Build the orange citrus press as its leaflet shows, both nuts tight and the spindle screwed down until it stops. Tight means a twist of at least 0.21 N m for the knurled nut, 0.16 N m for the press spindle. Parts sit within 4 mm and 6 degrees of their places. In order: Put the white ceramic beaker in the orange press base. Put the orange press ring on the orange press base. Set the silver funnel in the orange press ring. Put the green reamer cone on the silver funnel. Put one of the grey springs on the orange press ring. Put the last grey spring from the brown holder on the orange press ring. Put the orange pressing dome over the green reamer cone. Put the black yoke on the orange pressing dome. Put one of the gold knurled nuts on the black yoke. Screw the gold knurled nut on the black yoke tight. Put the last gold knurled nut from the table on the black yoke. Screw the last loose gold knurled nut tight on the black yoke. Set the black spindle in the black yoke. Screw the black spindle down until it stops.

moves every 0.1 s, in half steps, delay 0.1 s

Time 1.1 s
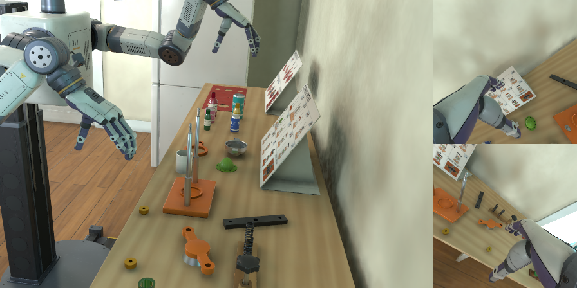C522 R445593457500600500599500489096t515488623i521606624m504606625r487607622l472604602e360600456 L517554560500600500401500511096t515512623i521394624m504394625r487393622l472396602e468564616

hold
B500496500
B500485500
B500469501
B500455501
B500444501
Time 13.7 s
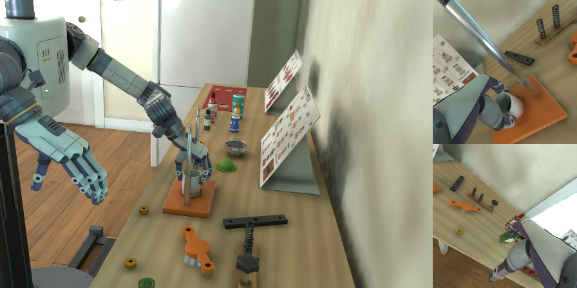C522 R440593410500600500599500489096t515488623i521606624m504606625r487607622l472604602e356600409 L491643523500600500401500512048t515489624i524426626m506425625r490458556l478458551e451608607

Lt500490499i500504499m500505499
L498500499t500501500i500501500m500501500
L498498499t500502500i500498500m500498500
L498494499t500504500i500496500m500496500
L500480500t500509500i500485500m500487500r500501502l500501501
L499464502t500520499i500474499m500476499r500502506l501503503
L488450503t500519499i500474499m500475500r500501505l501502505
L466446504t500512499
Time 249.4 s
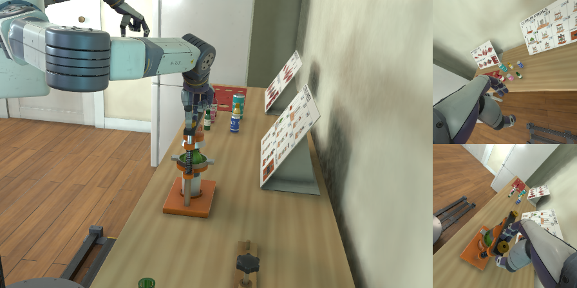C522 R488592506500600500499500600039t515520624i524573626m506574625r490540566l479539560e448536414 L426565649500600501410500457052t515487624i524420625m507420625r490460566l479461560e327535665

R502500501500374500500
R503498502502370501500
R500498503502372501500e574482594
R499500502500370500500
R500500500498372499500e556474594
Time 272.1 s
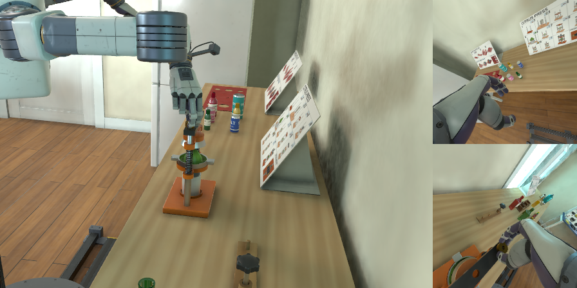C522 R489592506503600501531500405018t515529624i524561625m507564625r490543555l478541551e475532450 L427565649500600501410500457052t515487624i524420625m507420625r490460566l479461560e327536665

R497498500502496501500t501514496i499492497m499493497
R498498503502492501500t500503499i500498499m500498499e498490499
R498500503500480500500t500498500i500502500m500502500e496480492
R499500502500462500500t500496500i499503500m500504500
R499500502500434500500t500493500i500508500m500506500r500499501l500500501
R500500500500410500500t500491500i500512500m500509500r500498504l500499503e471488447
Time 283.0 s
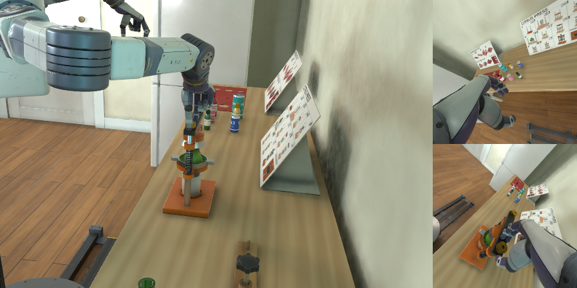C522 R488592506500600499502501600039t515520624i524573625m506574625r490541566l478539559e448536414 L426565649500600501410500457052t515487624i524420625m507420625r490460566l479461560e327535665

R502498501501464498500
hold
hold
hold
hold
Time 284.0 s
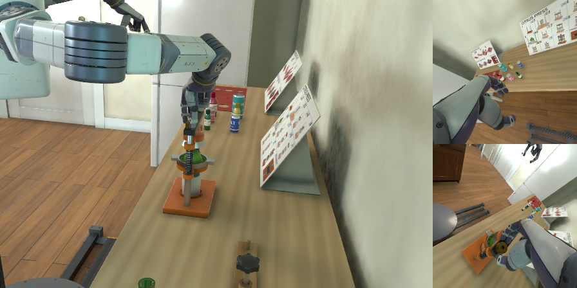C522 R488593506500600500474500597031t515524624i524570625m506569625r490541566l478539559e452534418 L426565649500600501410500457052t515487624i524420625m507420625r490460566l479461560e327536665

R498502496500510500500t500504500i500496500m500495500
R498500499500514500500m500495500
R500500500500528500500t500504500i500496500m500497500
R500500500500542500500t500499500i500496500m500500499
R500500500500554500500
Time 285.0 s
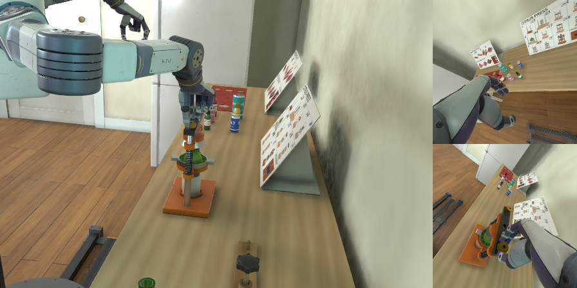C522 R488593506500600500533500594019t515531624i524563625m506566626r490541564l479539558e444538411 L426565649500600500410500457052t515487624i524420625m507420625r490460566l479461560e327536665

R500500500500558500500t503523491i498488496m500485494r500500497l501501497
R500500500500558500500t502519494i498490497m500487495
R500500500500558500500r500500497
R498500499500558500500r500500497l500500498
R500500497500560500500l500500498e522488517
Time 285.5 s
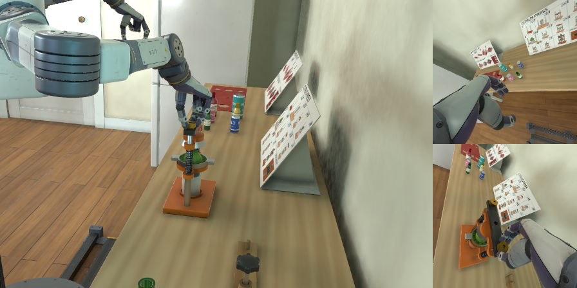C522 R488593506500600500572500569018t514531624i524563625m506565625r490540560l479540554e443538410 L426565649500600501410500457052t515487624i524420625m507420625r490460566l479461560e327536665

R501500498500560500500t503521493r500501497l500500498
R502500497500560500500t505523491i497488496m500485494l500501499
R501500498500558500500t506526489i497487495m500484493l500501499
R502500497500558500500t507528489i497486495m499483493r499501499e545478540
R501500496499558502500l500501499
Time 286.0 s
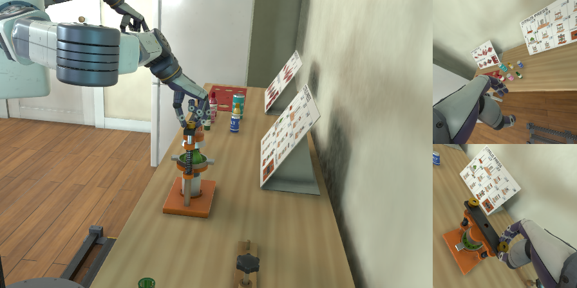C522 R488593507501600500596499529018t512531624i524563625m507565626r490541557l479541552e450535416 L426565649500600500410500457052t515487624i524420625m507420625r490460566l479461560e327536665

R501500496499546502500t509528489m499483492r499501499
R501500496499532502500
R500500497500524500500
R498500499500522500500
R498500499500520500500t511529488m498485493r500501500
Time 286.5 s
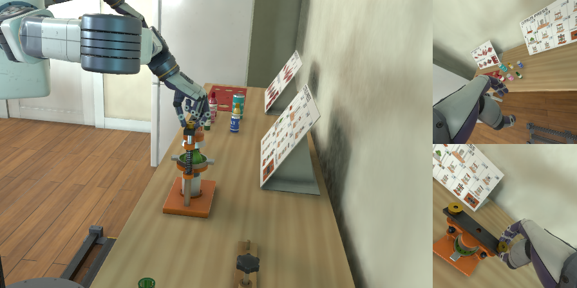C522 R488593506501600500600499499017t510531624i524563625m507563625r490542556l478542551e458532423 L427565649500600501410500457052t515487624i524420625m507420625r490460566l479461560e327536665

R498500499499520502500
R498500499499520502500t513529488i497486495
R498500499499520502500
R500500497500520500500t514528488
R501500498500520500500
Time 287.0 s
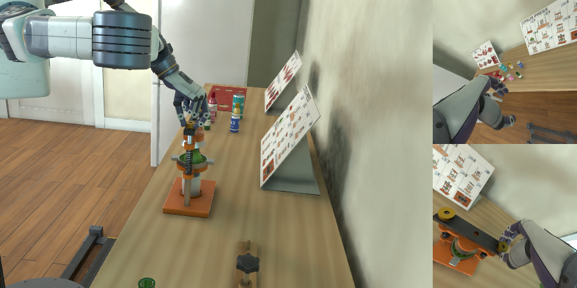C522 R488593506500600500599500484017t510531623i524563625m506563625r490543556l478542551e461531427 L427565649500600501410500457052t515487624i524420625m507420625r490460566l479461560e327536665

R500500500500496500500
Rt514528488i496483493m500489495
hold
hold
hold
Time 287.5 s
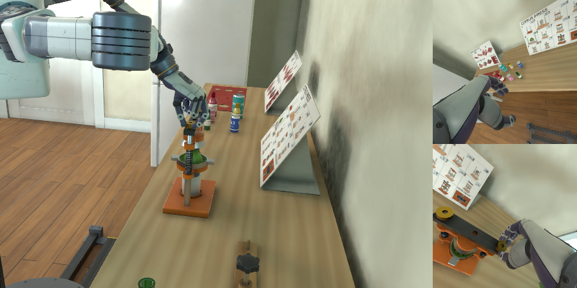C522 R488593506500600500599500485016t512532623i524565625m505560624r490543556l478542551e461531427 L426565649500600501410500457052t515487624i524420625m507420625r490460566l479461560e327536665

R501498506t509519493i497488496m500494497
R501496506t502504499i499497499m500498499
R499494504t500498500i500501500m500501500
R499490504t500496500i500503500m500503500
R499476504t501493500i500506500m500507500r500500501l500500501
R502464497t503480500i500520500m501521500r500498503l500499504
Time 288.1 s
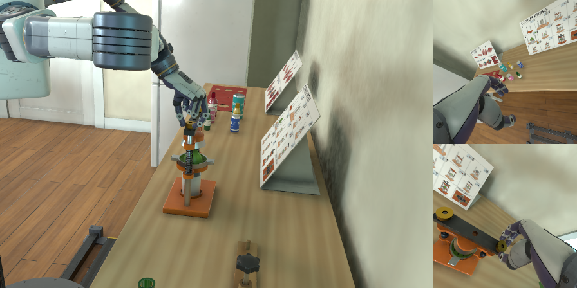C522 R488593506500600500599500484021t511529623i525567625m505563624r490543556l478542551e461531427 L427565649500600501410500457052t515487624i524420625m507420625r490460566l479461560e327536665

R514474465500498500500t503474501i500524500m501529500r500497504l500499503
R531498428t502480501i499517500m501522501r500497504l501498505
R544524402t501490500m500510500r500499505l500500503
R548542390500498500500m500501500r500500505l500500503
R547550385l500500502
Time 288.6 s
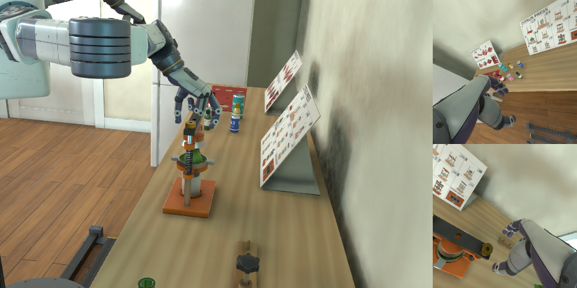C522 R493590496500600500599500485073t515503625i524590625m506591625r490540562l478540556e452534417 L426565649500600500410500457052t515487624i524420625m507420625r490460566l479461560e327536665

R546550383500498500500
R546546383500498500500r500500501
R548544380r500500501l501500501
R548546380500498500500e433522473
R547548385e445522480
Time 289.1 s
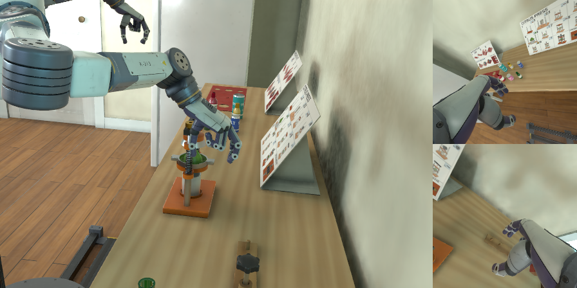C522 R504601469499600500599501487073t515503624i524590625m506591625r490540565l478540558e432542404 L426565649500600500410500457052t515487624i524420625m507420625r490460566l479461560e327536665

R545550388500498497500l500499501
R545552388500498497500
R545552388
R546550386500498500500
R545552393
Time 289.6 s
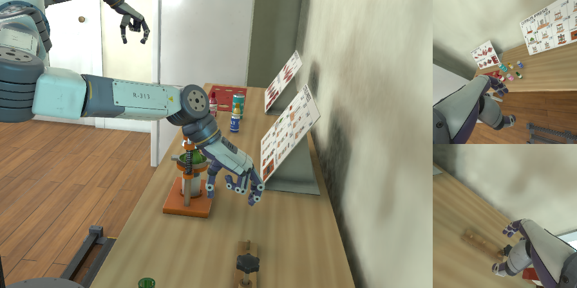C522 R515613442500600500599500489073t515503624i524590625m506591625r490540566l479539560e423545401 L426565649500600501410500457052t515487624i524420625m507420625r490460566l479461560e327536665

R540556404
R529556434
R516548464498500499500
R506528489
R501512498
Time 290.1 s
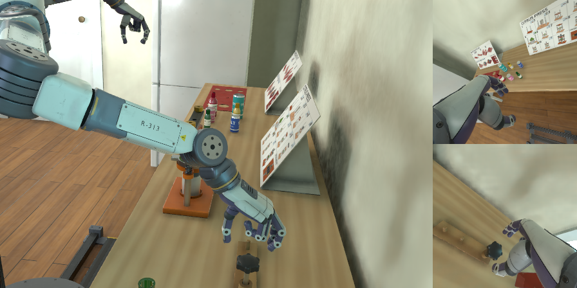C522 R524625423499600500599501489073t515503624i524590625m506591625r490540566l478539560e428543402 L427565649500600501410500457052t515487624i524420625m507420625r490460566l479461560e327536665

R500502500500500500500
R499500502
hold
hold
hold
R501512498
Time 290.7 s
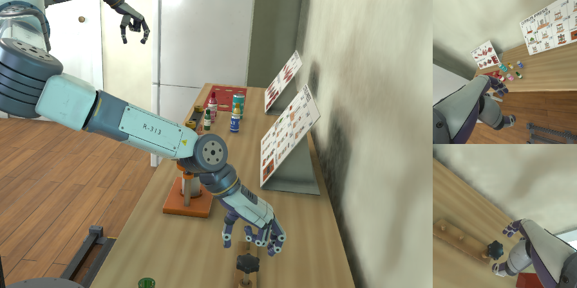C522 R524627423499600500599500490073t515503624i524590625m506591625r490540566l478539560e428543402 L427565649500600501410500457052t515487624i524420625m507420625r490460566l479461560e327536665

R502526497
R502538497
R503540500501500498500
R502536501
R500530500
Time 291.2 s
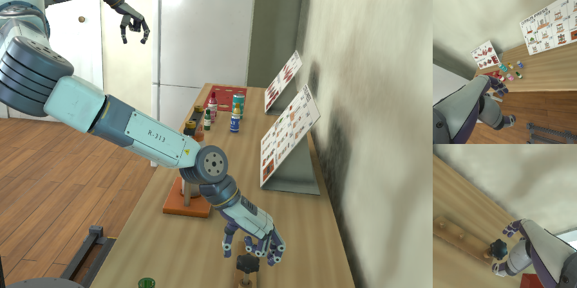C522 R525633422500600500599500490073t515503624i524590625m506591625r490540566l478539560e432543404 L427565649500600501410500457052t515487624i524420625m507420625r490460566l479461560e327536665

R500518500
hold
hold
hold
Rt500506500i500495500m500495500
hold
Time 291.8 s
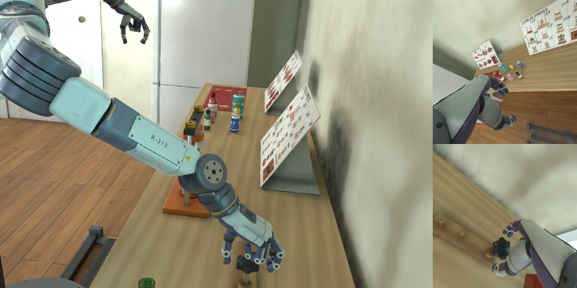C522 R524637422500600500599500490073t515503624i524590625m506591625r490540566l478539560e434543405 L426565649500600501410500457052t515487624i524420625m507420625r490460566l479461560e327536665

Rt500506500i500495500m500495500
Rt500505500i500495500m500495500
Rt500505500i500495500m500495500
Rt500505500i500495500m500495500
Rt500504500i500495500m500495500
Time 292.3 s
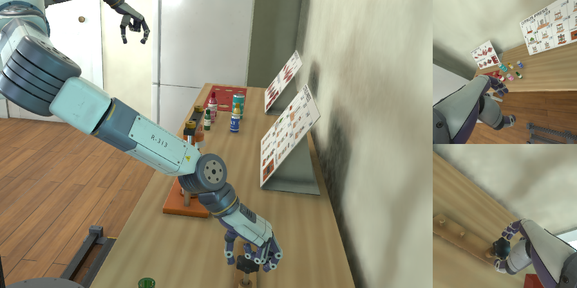C522 R524637422500600500599500490055t515512624i524582625m506582625r490540566l478539560e434543405 L426565649500600501410500457052t515487624i524420625m507420625r490460566l479461560e327536665

Rt500504500i500495500m500495500
Rt500504500i500495500m500495500
Rt500504500i500495500m500495500
Rt500504500i500495500m501496500
Rt500499500i500499500m501496500
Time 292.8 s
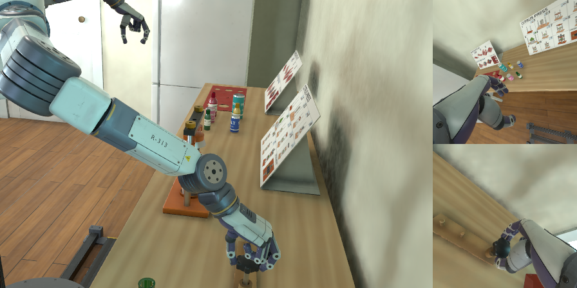C522 R524636422500600500599500490044t515517624i524575626m506575625r490540566l478539560e434543405 L426565649500600501410500457052t515487624i524420625m507420625r490460566l479461560e327536665

Rt500503500i500498500m500499500
Rt501511499i500495499m500496499r500501498l500500498
Rt501520496i499491498m499494498r500500497l501500497
Rt501521496i499490498m500492498
Rt501521496i499489498m499490498r500500497l501501497
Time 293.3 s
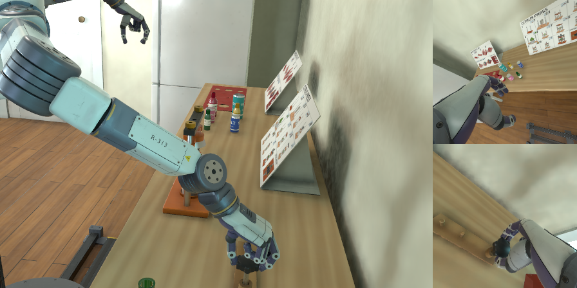C522 R524637422500600500599500490040t515518624i524574625m506574625r490540564l479539557e434543405 L426565649500600501410500457052t515487624i524420625m507420625r490460566l479461560e327536665

R502496501t502520496i499488498m500489497r500500497
R502480501l501501498
R502460501m500490497r500500497l500500498
R500440503500498500500
R498430509500492500500r500501497l500500498
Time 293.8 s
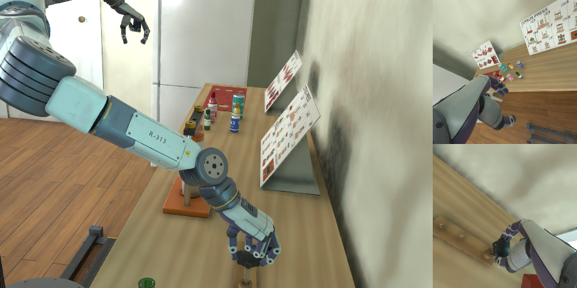C522 R525632422500600500599500490040t515518624i524573626m507573625r490540560l479540554e432543404 L427565649500600501410500457052t515487624i524420625m507420625r490460566l479461560e327536665

R491428534500466500500
R482432562500436500500
R476436580500414500500r500501498l500501499
R474438581500410500500
R473436583500404500500
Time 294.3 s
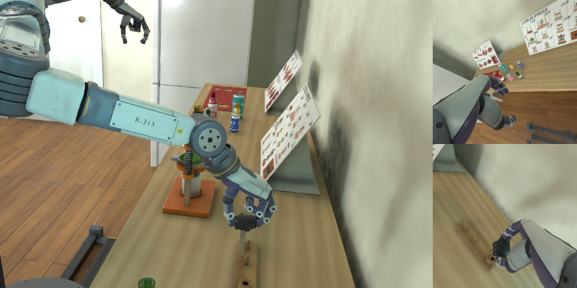C522 R521616433500600500595500530040t515518624i524573626m507573625r490541557l479541552e425543401 L426565649500600501410500457052t515487624i524420625m507420625r490460566l479461560e327536665

R470432591500398500500r499501499l500501499
R470430596500390500500
R473426603502386501500
R474428604502386501500
R469426605502388501500
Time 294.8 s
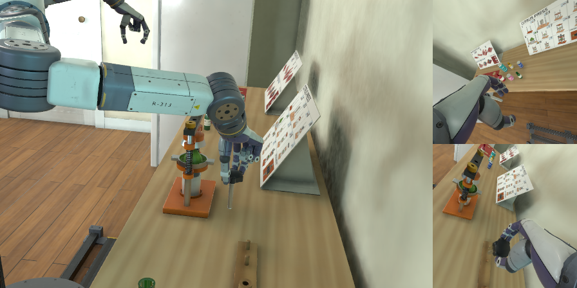C522 R514600455501600499540500591040t515518624i524573626m507573625r490542556l478542551e430542403 L426565649500600501410500457052t515487624i524420625m507420625r490460566l479461560e327536665

R464428601499388502500
R460428600499388502500
R462428600499388502500
R467430604499388502500e597458584
R471428605498388503500e599454598
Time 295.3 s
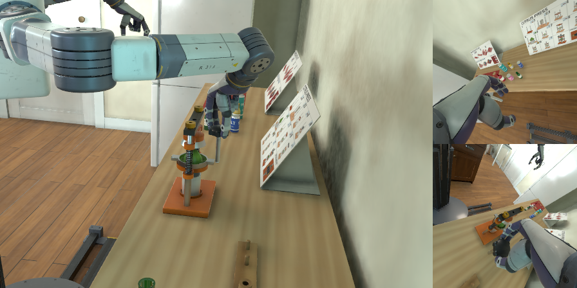C522 R505583478502600501453500588040t515518624i524573626m507573625r490542556l478542551e449537414 L426565649500600501410500457052t515487624i524420625m507420625r490460566l479461560e327536665

R470422606496386502500e595450610
R467424607496388502500e587452619
R463438608497386500500e575458622
R462452613497386500500e566462630
R460472616499388502500e551448636
